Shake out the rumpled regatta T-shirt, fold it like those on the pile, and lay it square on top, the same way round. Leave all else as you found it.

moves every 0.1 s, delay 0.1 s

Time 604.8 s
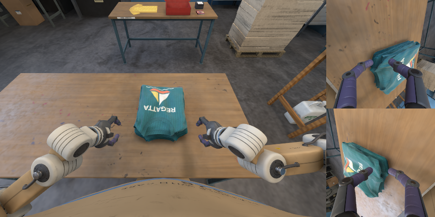C554 R537623307485584552516554417051t500465646i500533647e608584272 L447621309509583556514444581051t500535646i500467647e393602241 E500554

Rt500467499i500532500 Lt500533500i500468500
Rt500481500i500523499 Li500476499
Ri500512499
Rt500495499 Lt500503499i500495499
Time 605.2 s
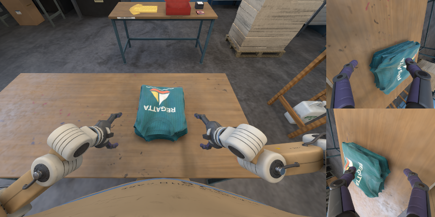C554 R537623307485584552516554418124t500429646i500570647e608584272 L447621309509583556514444581126t500572646i500429647e393602241 E500554

Rt500496499i500502500
Rt500498499
hold
hold
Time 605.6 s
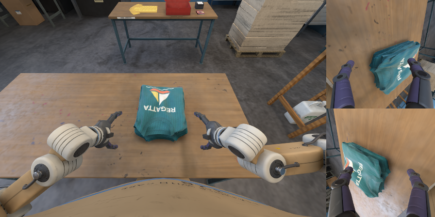C554 R537623307485584552516554418126t500426646i500573647e608584272 L447621309509583556514444581126t500574646i500427646e393602241 E500554

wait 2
B497500500
B487500500
B473500500
B460500500
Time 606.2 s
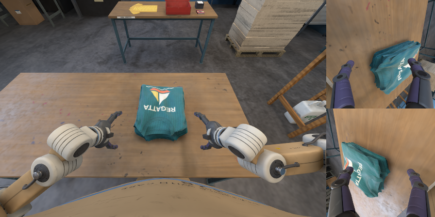C554 R537623306485584552516554417126t500426646i500573647e608583268 L447621308509583555514444582126t500574646i500427646e393601237 E500554

B449500500
B441500499
B437500499
B437500500
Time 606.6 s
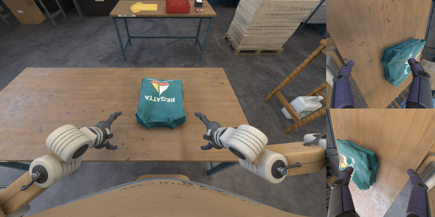C554 R537622306485584552516554418126t500426646i500573647e608583268 L447621308509583556514444581126t500574646i500427646e393601237 E500554

B442500500
B449500500
B458500500
L500499500 B472500500
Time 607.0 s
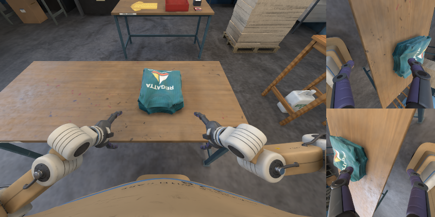C553 R537623307485584552516554418126t500426646i500573647e607584271 L447621309509582556514443581126t500574646i500427646e394602241 E500554

B487500500
hold
hold
hold
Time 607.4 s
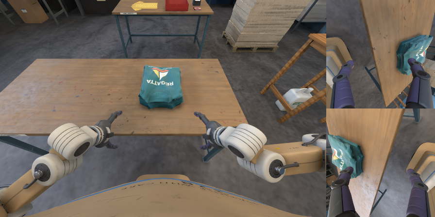C554 R537623307485584552516554418126t500426646i500573647e607584272 L447621309509582556514443581126t500574646i500427646e394602242 E500554

hold
hold
hold
hold
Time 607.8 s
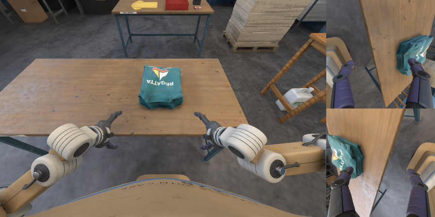C554 R537622307485584552516554418126t500426646i500573647e608584272 L447621309509582556514443581126t500574646i500427646e393602242 E500554

hold
hold
hold
hold
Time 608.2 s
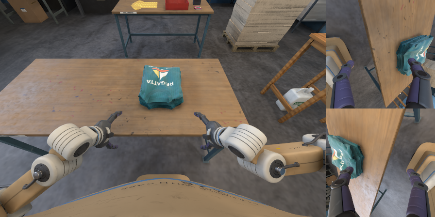C554 R537623307485584552516554417126t500426646i500573647e608584272 L447621309509583556514444581126t500574646i500427646e393602241 E500554

hold
hold
hold
hold
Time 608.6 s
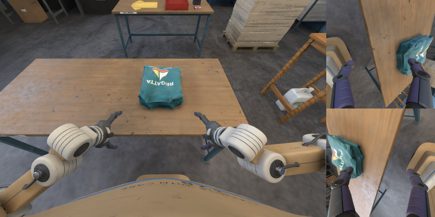C554 R537623307485584552516554418126t500426646i500573647e608584272 L447621309509583556514444581126t500574646i500427646e393602241 E500554

hold
hold
hold
hold
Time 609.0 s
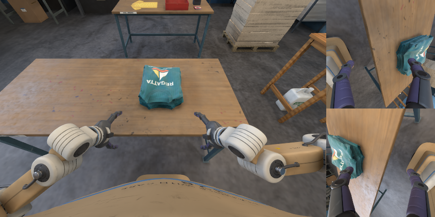C554 R537623307485584552516554418126t500426646i500573647e608584272 L447621309509583556514444581126t500574646i500427646e393602241 E500554

done
